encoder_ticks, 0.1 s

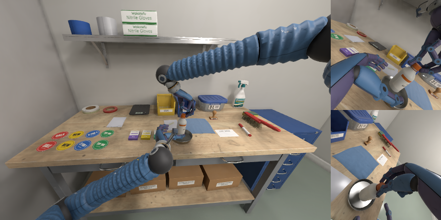R joints 139 25 -122 102 107 -106 151, 696 -144 164, 0 0 -100, 0 -100 0, 22, tips 14 26 145, 24 63 143, 6 63 143, -9 36 58. L joints 55 19 -58 133 -14 -93 135, 646 -97 89, 67 -70 -26, -72 -69 0, 98, tips 15 15 141, 23 -98 142, 6 -98 142, -10 -99 137. Torso joints 230. Camera 161 -8 442, 90 -7 -42, -7 -100 1
3631,2330,659,3205,3262,847,3770,22,14,26,145,24,63,143,6,63,143,-9,36,58,2671,2262,1385,3557,1891,994,3581,98,15,15,141,23,-98,142,6,-98,142,-10,-99,137,230

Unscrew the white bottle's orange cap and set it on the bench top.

3630,2331,658,3206,3261,848,3770,7,16,57,141,21,45,136,6,47,135,-9,36,58,2671,2253,1383,3541,1887,1002,3581,90,15,11,143,23,-93,142,6,-93,142,-10,-94,137,230
